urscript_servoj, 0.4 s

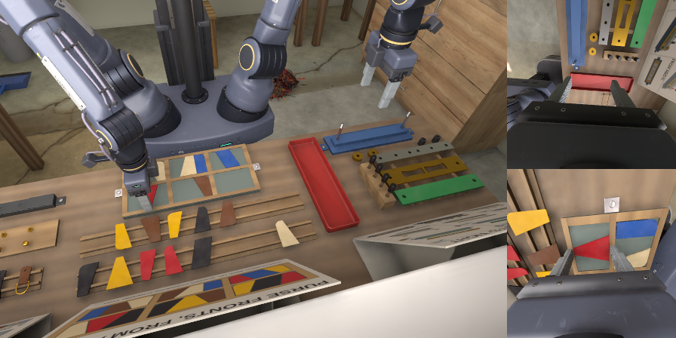R joints -6 21 4 128 -34 40 -52, 341 -174 16, 0 0 -100, -100 0 0, 71. L joints 17 -4 1 96 -19 82 -105, 339 391 232, 0 0 -100, 100 0 0, 75. Torso joints 380. Camera 847 -46 674, -61 18 -77, 26 97 2
servoj([-0.0975, 0.3721, 0.0769, 2.2271, -0.6014, 0.6980, -0.9040]) # right
rq_move(91) # right
servoj([0.3021, -0.0640, 0.0126, 1.6745, -0.3374, 1.4353, -1.8312]) # left
rq_move(82) # left
set_torso([0.380])

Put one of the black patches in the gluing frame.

servoj([-0.0874, 0.3242, 0.0978, 2.2122, -0.5611, 0.7478, -0.9466]) # right
rq_move(82) # right
